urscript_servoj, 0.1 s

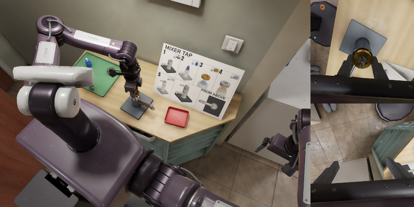R joints 2 118 -4 105 -81 27 106, 380 -484 326, 0 0 -100, 0 100 0, 110. L joints 96 44 -110 113 -74 -2 90, 421 167 146, 0 0 -100, 93 37 0, 42. Torso joints 853. Base. Camera 12 -248 1052, 39 28 -88, 55 -84 -2
servoj([0.0429, 2.0595, -0.0646, 1.8380, -1.4148, 0.4652, 1.8488]) # right
rq_move(0) # right
servoj([1.6780, 0.7607, -1.9172, 1.9660, -1.2828, -0.0324, 1.5682]) # left
rq_move(157) # left
set_torso([0.853])
set_base([0.000, 0.000, 0.0000])

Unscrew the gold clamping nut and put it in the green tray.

servoj([0.0467, 2.0598, -0.0660, 1.8390, -1.4164, 0.4660, 1.8483]) # right
servoj([1.7046, 0.7592, -1.9470, 1.9753, -1.2657, -0.0226, 2.0118]) # left
rq_move(184) # left
set_base([0.000, 0.000, -0.0002])
